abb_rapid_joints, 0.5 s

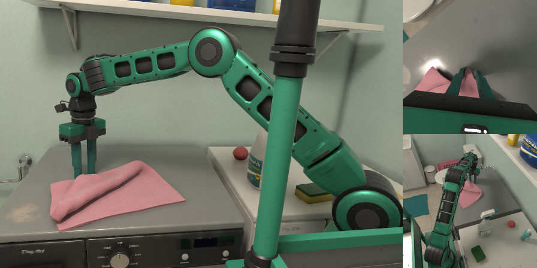R joints -55 46 5 65 12 66 -1, 680 565 864, 1 1 -100, 75 -66 0, 38. Camera -219 408 1266, 94 -21 -28, -20 -98 7
MoveAbsJ [-54.8,46.3,5.2,65.4,11.8,66.4,-1.2], vmax, fine, tool0;
g_MoveTo 37.9;

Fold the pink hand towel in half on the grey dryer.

MoveAbsJ [-54.7,46.5,5.4,65.3,11.8,66.3,-1.1], vmax, fine, tool0;
g_MoveTo 30.7;
